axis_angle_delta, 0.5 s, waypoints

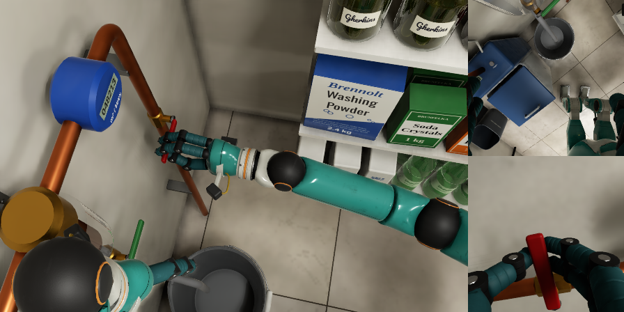R 772 183 825, 71 70 -1, 13 -11 99, 6, tips 0 -18 145, 12 4 145, -12 7 146. L 520 319 1032, 0 0 -100, 0 -100 0, 126, tips 0 75 145, 12 -74 147, -12 -74 147. Camera 406 205 1636, 32 -14 -94, -54 -84 -6

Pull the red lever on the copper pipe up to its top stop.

right position: -1.9 -1.8 0.5; rotation: 0.69 -0.72 -0.10 0.4; gripper: 1.3; thumb: 0.0 -0.5 0.0; index: 0.0 0.4 0.0; middle: 0.0 0.5 0.0
left position: -0.1 -0.1 0.1; rotation: 0.61 -0.79 0.03 0.1
